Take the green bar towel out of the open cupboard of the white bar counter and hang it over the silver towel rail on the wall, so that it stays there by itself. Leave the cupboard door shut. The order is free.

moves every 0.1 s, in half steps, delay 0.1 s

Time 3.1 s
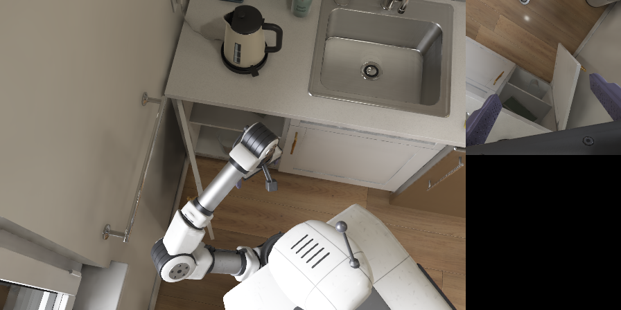C569 R506801352500600499418500443110e455788294

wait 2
R504500500501500497500
R510498502502500495500e495504509
R516496501501498493500e493508514
R525494502501498488500e491512519
R533494500502496486500e488516523
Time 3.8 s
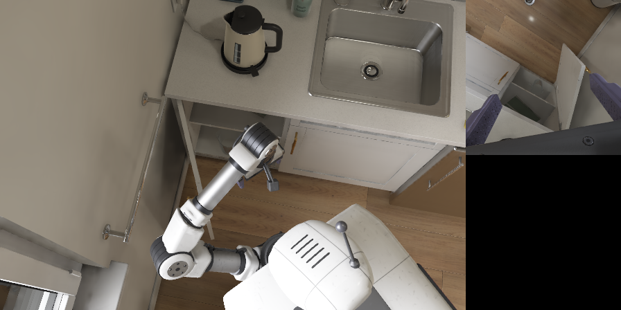C569 R509801352504600500418503442110e454788295

R538492500502496481500e486520531
R542488496501496478500e484524536
R548484494499496474500e482526543
R555482490497494470500e483530550
R557478485494494468500e484534556
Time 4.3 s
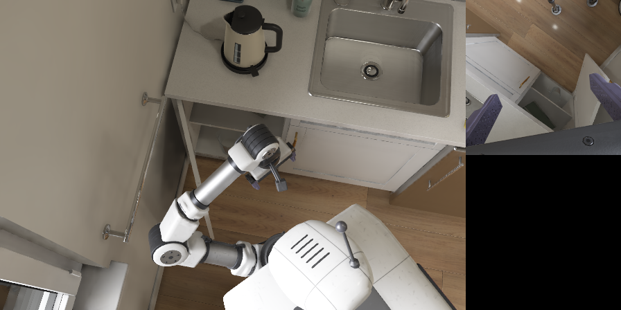C569 R520797351523597502423519440110e451794304

R558472478489496466500e487538563
R557468472483496464500e490540570
R557462465476496463500e495544575
R552456459469498461500e500548581
R544450451463500462500e505554588
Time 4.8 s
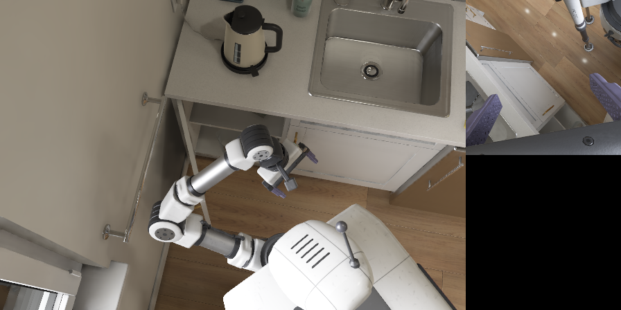C569 R535789344552585490434533432110e448803320

R535446447455504464500e512558593
R524440443447506467500e521564598
R511436442441510472500e530566599
R494432443435516477500e541566600
R478430446430522486500e553568601
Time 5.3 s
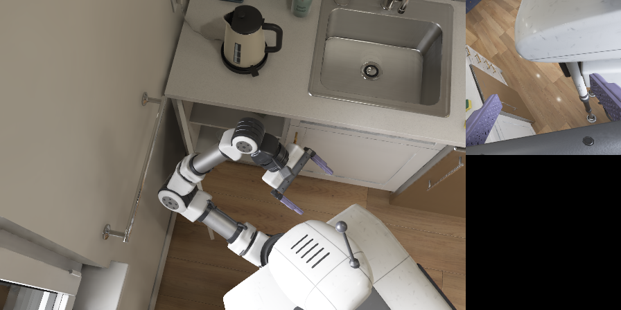C569 R541774330571554456439518423110e452818344

R460432450426530497500e566570600
R441438452428538507500e576568595
R422446454433548517500e584564587
R403460452445558529500e594552580
R385480451463566539500e604538573
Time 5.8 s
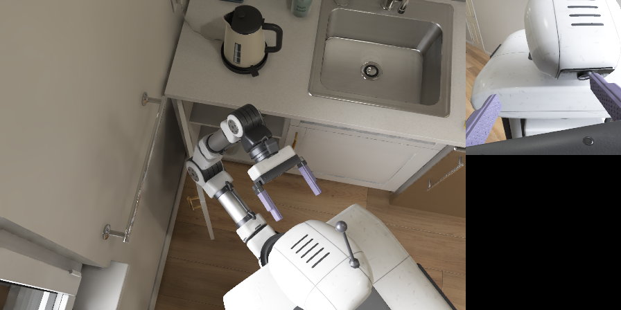C569 R529759319553519417421476444110e470834369

R366500453483574545500e609526565
R353522462502578547500e614514556
R345544479521576545500e618502547
R348564504535574543500e620494537
R356578531546570538500e621492528
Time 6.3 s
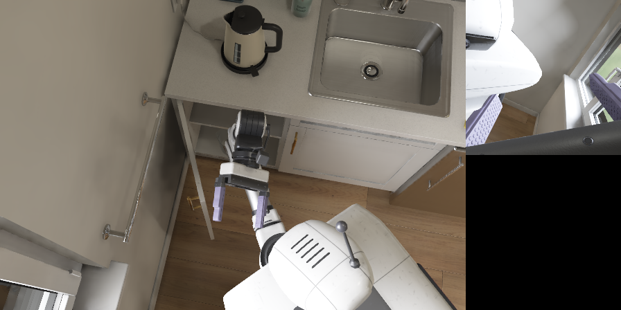C569 R494761309488517402422438499110e497840384

R368586558554564530500e624490520
R385594581561558523500e624486511
R406598602565554517500e624486502
R431600618568548509500e621488495
R456600626566542500500e617484486
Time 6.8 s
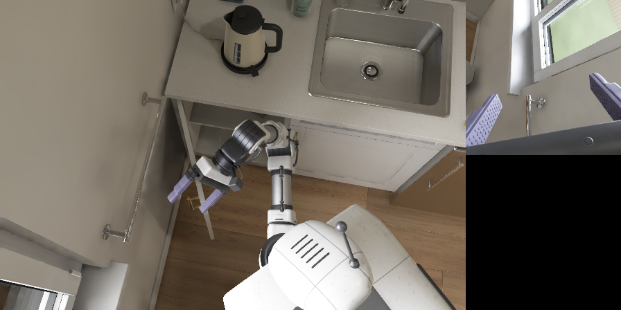C569 R460786329432548445444418498110e528838389

R480600628565538492500e613484479
R500596625560532486500e607484473
R520592621557528480500e601482467
R536588611553524476500e597482462
R549584601547520472500e591482458
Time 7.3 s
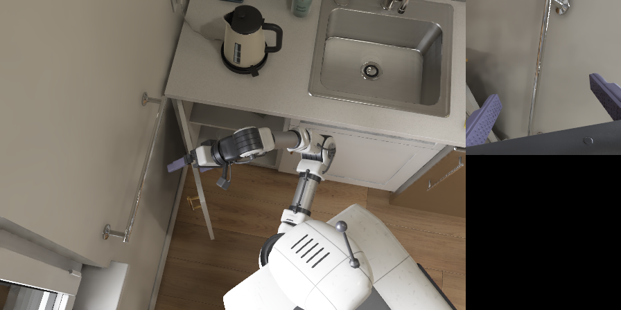C569 R459811361429571498432432473110e556836383

R557578591541516470500e582486458
R565572580537514470500e578484453
R570566571531512471500e569486453
R570560562526510470500e561486455
R571554553522508472500e552490456
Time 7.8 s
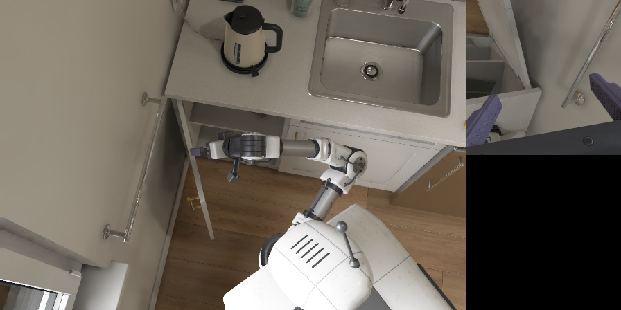C569 R475830383451581531415462465110e578833372

R569548545519508474500e548488456
R566544538515506475500e543490458
R560538530513504476500e536492464
R554532526510504478500e530492469
R549528520509504481500e524490471
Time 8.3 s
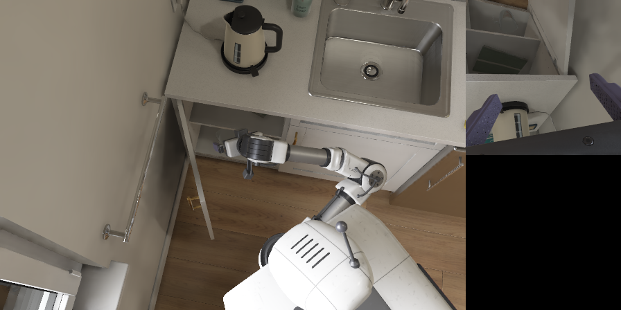C569 R492842394471584546407487465110e590831361

R540522515506504484500e522494477
R531516510504502489500e516498482
R523514507503502492500e510494484
R515508504502500495500e508498490
R507502501501500497500
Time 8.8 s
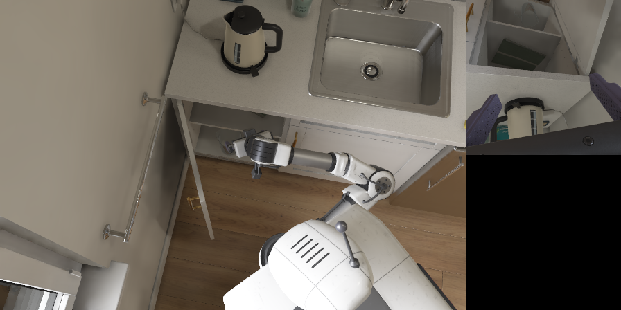C569 R501847397482585550406499467110e595829355

hold
hold
R500502500
R500508500e500506500
R500516500e500516500
R500528500e498528501
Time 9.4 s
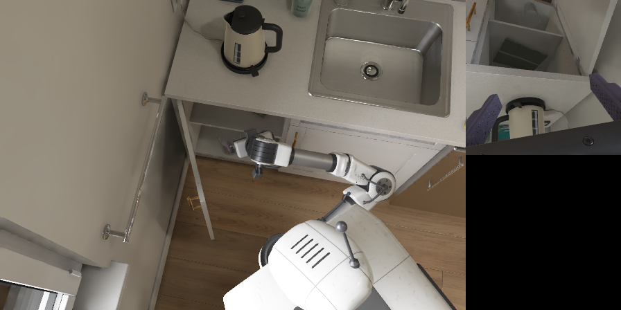C569 R502847397482585550406500467110e596830355

R500538500e500536500
R498546501e500540500
R500548500e500544500
R500542500e500540500
R500534500e500534500
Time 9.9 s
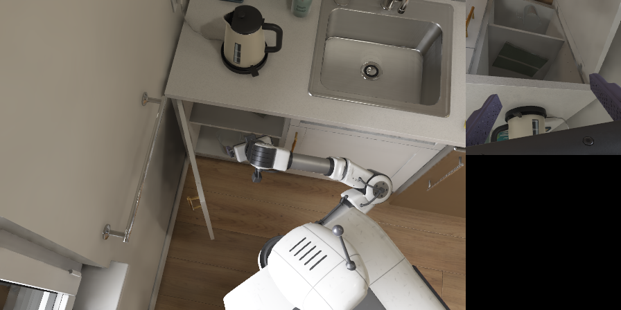C569 R502858397482585550406500467110e596839355

R500534500e497532499
R500538500e500540500
R500542500e500542500
R500540500e500540500
R500540500e500538500
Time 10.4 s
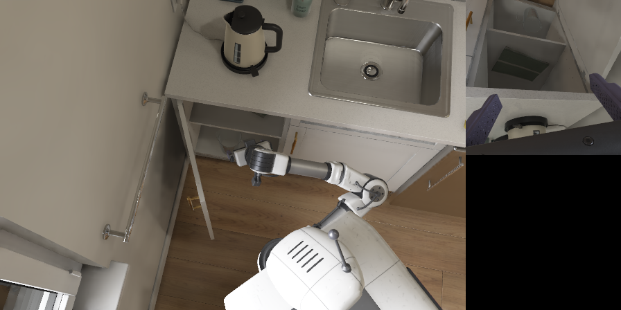C569 R501868397482585550406500467110e596849355

R500534500e500536500
R500534500e498536501
R500536500e498538501
R500542500e500540500
R500538500e500538500
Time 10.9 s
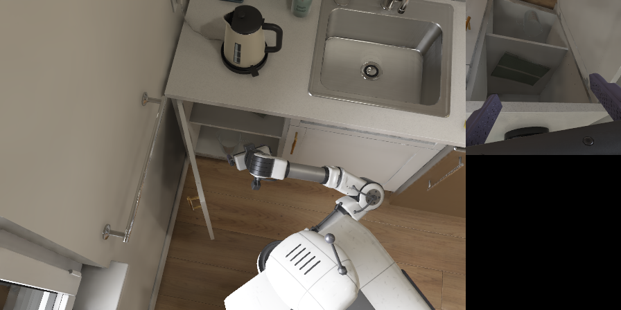C569 R502877397482585550406500467110e596859355

R500538500e500538500
R500536500e500538500
R500540500e500538500
R500536500e500536500
R500538500e500538500
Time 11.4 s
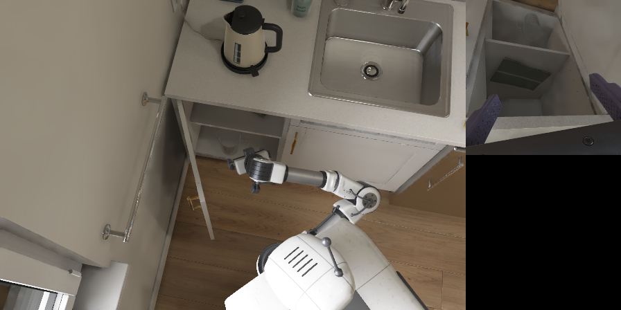C569 R502888397482585550406500467110e596869355

R500538500e500538500
R500534500e500536500
R500536500e500536500
R500536500e500536500
R500530500e498532501
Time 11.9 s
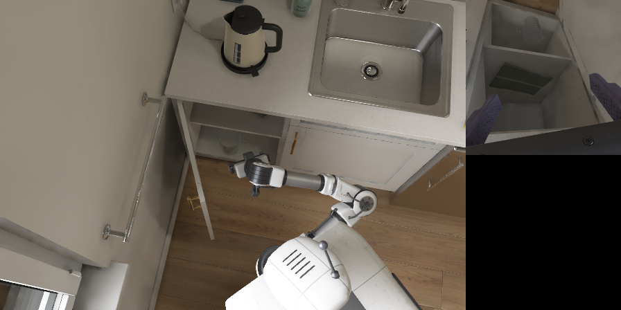C569 R502897397482585550406500467110e596879355

R500518500e498524501
Re498512501
hold
hold
hold
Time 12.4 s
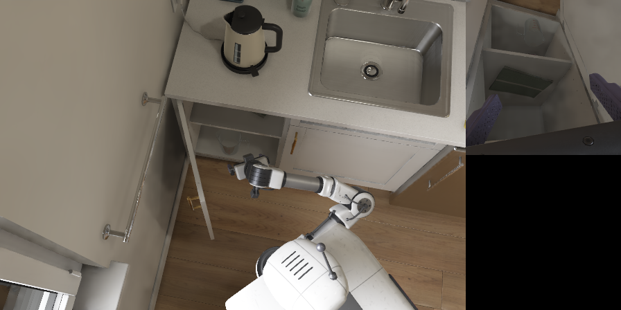C569 R502901397482585550406500467110e595884355

hold
R498516510502506499496
R497532523503510501487
R494552540504518500500
R495568555505524502479
R492578563507526501500
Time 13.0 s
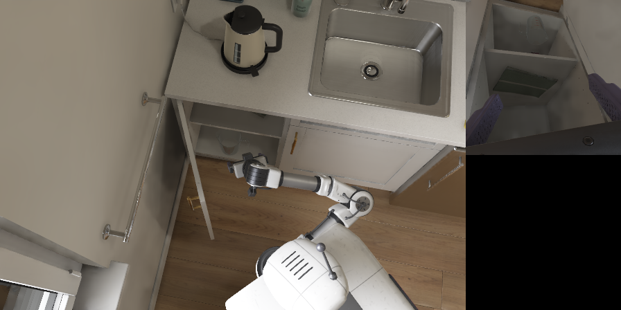C569 R501907401486584553404500474100e594885356

R492580565507524501494
R492576565507522501500e477534531
R495574566507520501494
R497576570507518501500
R498574572509516500497
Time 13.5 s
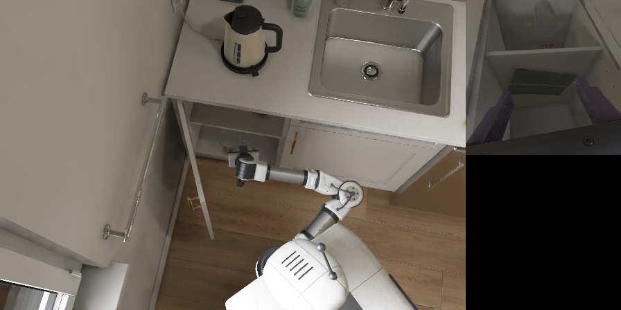C569 R499927418497581559400501494077e588892364

R498572572509514500500
R498572572507512501500
R499570575507508501500e475546518
R499568575507506501496
R503566573507506501500
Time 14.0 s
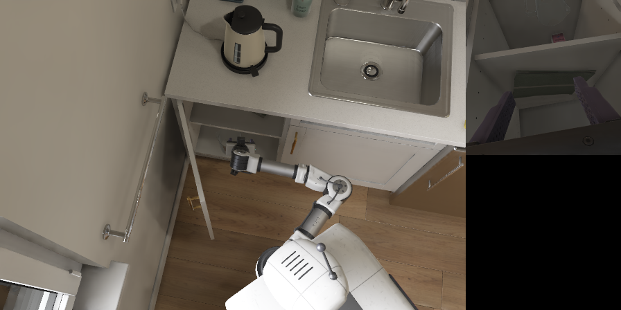C569 R498946437504577564400500506074e582901370

R502562567506504499500
R502546552504502500500
R500528533
R501512517
R501502506502500499500
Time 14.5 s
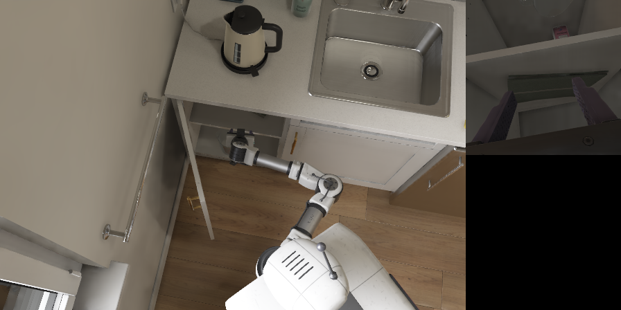C569 R499960451506574567400500509070e576908373

R500500500
hold
R501500502
R505504515
R512508532
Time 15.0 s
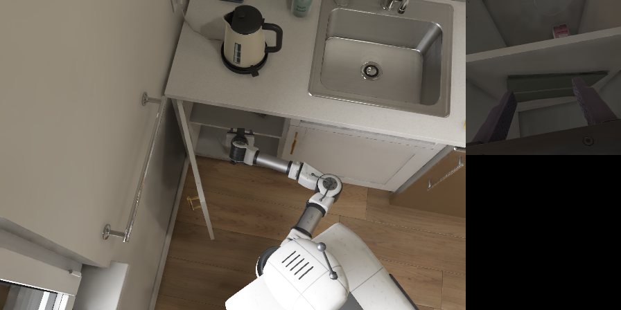C569 R499960452506573568400500509070e576908373

R525518555
R533522573
R538526584501500502500
R539526585
R539526585e474516514
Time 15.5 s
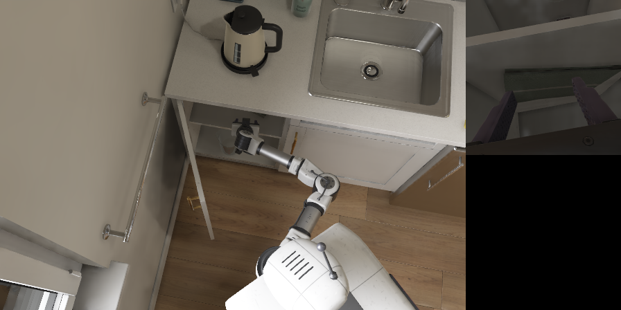C569 R504964465506574567400500509070e574909374

R538526584e468518517
R535530576
R531534567
R524536553
R518534540
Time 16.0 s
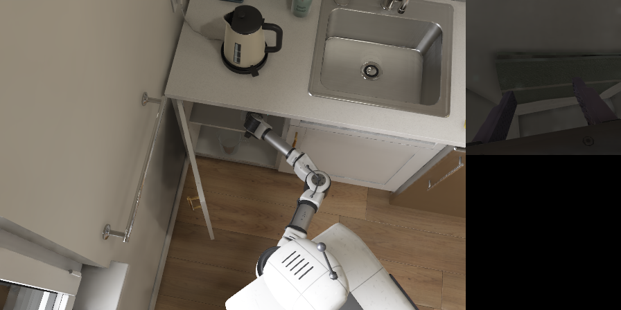C569 R514973488506574567400500509070e566913378

R512526525
R507518515
R503508507500502500500
hold
hold
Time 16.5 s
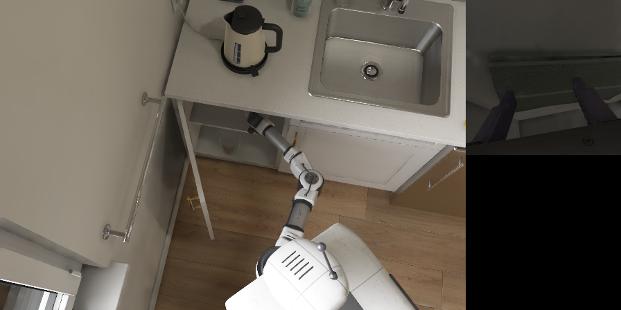C569 R517979494506574567400500509070e561916380

hold
R500502500
R500504500
R500508500
R500508500
R500508500
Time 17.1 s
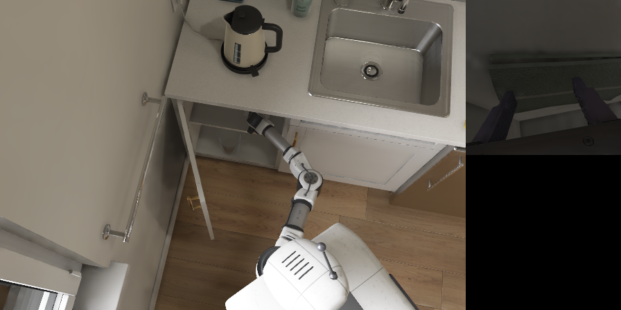C569 R517979494506574567400500510070e561916380

R500508500
R500508500
R500508500
R500508500
R500510500
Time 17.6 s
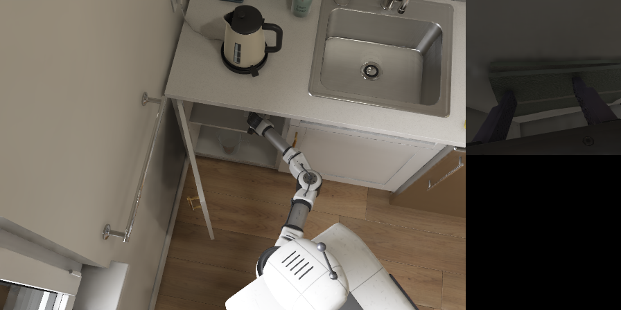C569 R517981494506574567400500510070e560917380

R500508500
R500506500
hold
hold
R500506500
R500508500
hold
R500508500
hold
R500510500
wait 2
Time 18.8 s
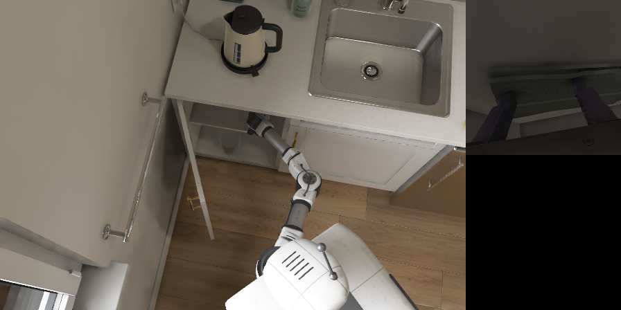C569 R517982494507573568400500510070e560918380

R500510500501500502490
R499510498501500502490
R500510496498500501490
hold
R498510496498500501490
R497510495498500501490
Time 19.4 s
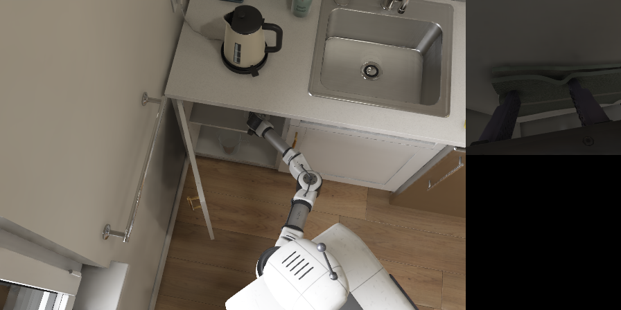C569 R518982494507573568400500510060e561918380

R497510495499500503490
R497510495499500503490
R498510496496500502490
R499510494496500502490
R499510494498500501490
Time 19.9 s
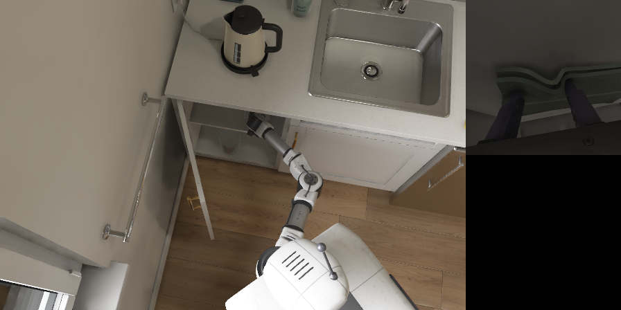C569 R517982493507573568400500510046e561918379

R500510496498500501490
R498510496498500501490
R498510496498500501490
R499510494498500501490
R499510494498500501490
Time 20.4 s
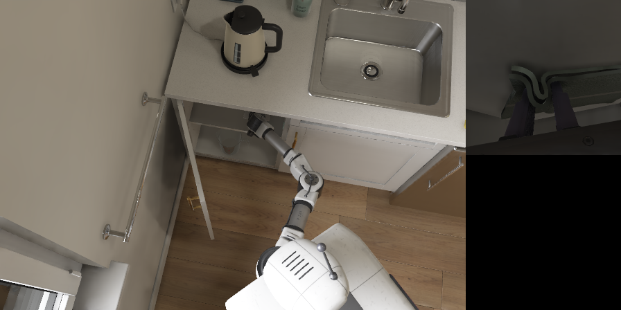C569 R517982492507573568400500510021e562918379

R500510496498500501492
R500508496497500499494
R498496490497500499495
R493482485498500501495
R487460475
